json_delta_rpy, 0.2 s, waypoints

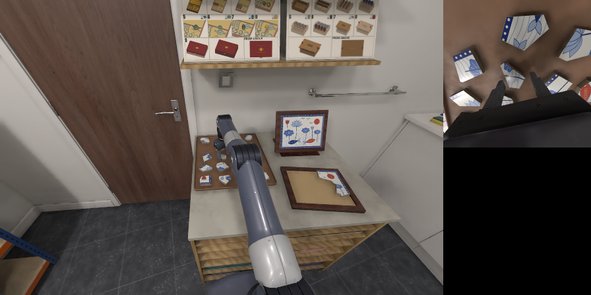R 737 64 852, 0 0 -100, 49 -87 0, 56. Base. Camera 27 146 1492, 77 -7 -63, -10 -100 0

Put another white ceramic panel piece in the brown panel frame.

{"arm": {"position": {"x": -0.3, "y": 0.7, "z": -4.9}}, "base": {"forward": 0.0, "left": 0.2, "turn_left": 0.0}}
